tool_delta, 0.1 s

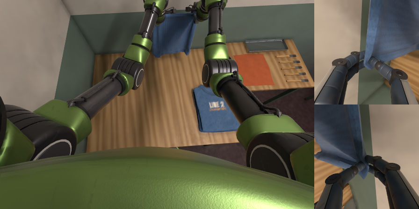R 206 558 742, -10 64 76, -2 -76 65, 0, tips 0 -12 144, 12 4 148, -12 5 147. L -4 559 723, -7 65 76, 4 76 -65, 0, tips 0 12 145, 12 -5 148, -12 -6 147. Base. Camera 980, 0 94 34, 100 0 0

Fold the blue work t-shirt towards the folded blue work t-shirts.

R502500501t500525486i500477487m500479488 L498500501500500500499t500473485i500523487m500522488 B498494500
